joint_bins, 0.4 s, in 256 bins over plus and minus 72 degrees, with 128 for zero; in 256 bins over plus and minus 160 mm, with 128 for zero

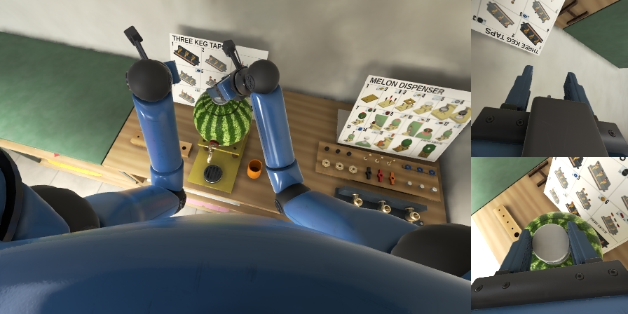R joints -28 21 114 16 -92 165, 550 102 348, 46 55 -69, 76 -65 0, 53. L joints -5 14 143 -20 -109 -168, 522 251 417, 72 27 -64, -37 93 -3, 50. Torso joints 741. Base. Camera 89 6 864, 40 4 -91, 9 -100 0

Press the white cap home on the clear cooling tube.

128 125 126 128 132 127 128 128 128 128 128 128 128 135 128 128 128 128
